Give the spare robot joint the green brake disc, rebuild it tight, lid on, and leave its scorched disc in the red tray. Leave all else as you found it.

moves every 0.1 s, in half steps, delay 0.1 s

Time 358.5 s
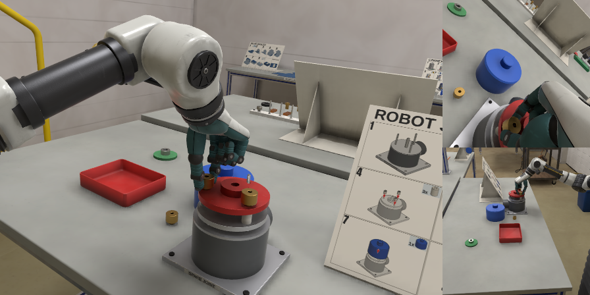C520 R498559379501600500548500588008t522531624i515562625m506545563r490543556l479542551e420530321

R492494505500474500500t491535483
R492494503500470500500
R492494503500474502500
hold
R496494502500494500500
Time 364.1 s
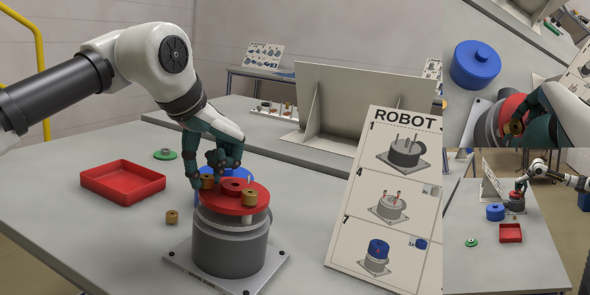C520 R498559380500600500578500562010t515528624i515563625m506543574r490540565l479539559e417533318

Rt501513496i502487496
Ri502489497m500500497r500500497
Rt501513497i502488497m500500497r500500497l500500498
Rm500500497l500500498
R496496500500496500500i501488496m500500497r500500497l500500498
R496496500500470500500m500500497r500500497l500501498
R496496498500438500500
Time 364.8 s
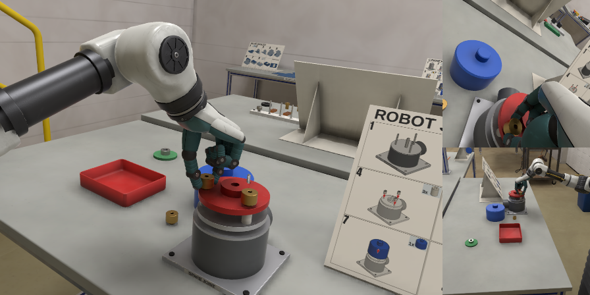C520 R498559380500600500577500564009t515529624i516562625m507543568r490540560l479540554e417533317

R496496498500418500500m500500497r500501497l500501498
R496496498500414500500
R496496500500416500500
R496496500500428498500t498511497m500501498r499501499l500501499
R496496500500440498500
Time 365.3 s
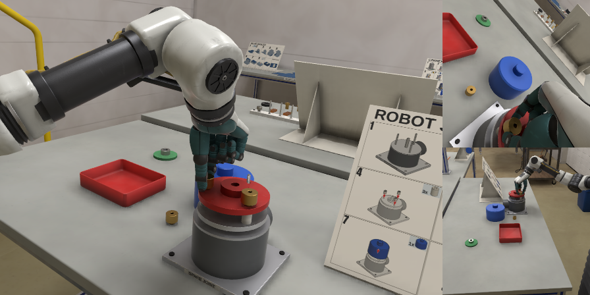C520 R498559380500600500520500598008t518530624i515563625m507544565r491541557l479541552e422529328

R496496498498446498500
R494496499498456500500i502487496m500501499r500502499
R494496501
hold
R496496498500500498500t498513496i502488496
